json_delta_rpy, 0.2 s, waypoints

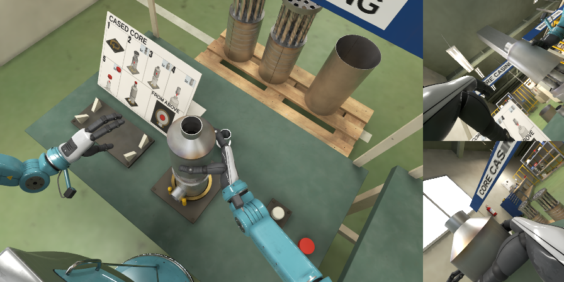R 468 107 323, -27 96 3, 96 27 1, 96, tips 14 -15 121, 20 113 119, 3 113 122. L 387 325 249, 85 -19 -49, -46 16 -87, 96, tips 15 12 123, 21 -106 124, 4 -106 126. Base. Camera 245 -71 956, 38 22 -90, 60 -80 6

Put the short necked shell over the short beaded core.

{"right": {"position": {"x": -0.2, "y": -0.3, "z": -24.6}, "rotation": {"roll": 0.0, "pitch": 0.1, "yaw": -0.1}, "thumb": {"thumb_x": 2.4, "thumb_y": 25.1, "thumb_z": 4.0}, "index": {"index_x": 0.1, "index_y": -17.6, "index_z": 5.4}, "middle": {"middle_x": 1.3, "middle_y": -13.9, "middle_z": 2.6}}, "left": {"position": {"x": -0.2, "y": -0.1, "z": 0.3}, "thumb": {"thumb_x": 0.0, "thumb_y": 0.2, "thumb_z": 0.3}, "index": {"index_x": -0.4, "index_y": -0.5, "index_z": 0.0}, "middle": {"middle_x": 0.0, "middle_y": 0.1, "middle_z": 0.0}}, "base": {"forward": -0.1, "left": 0.2, "turn_left": 0.0}}
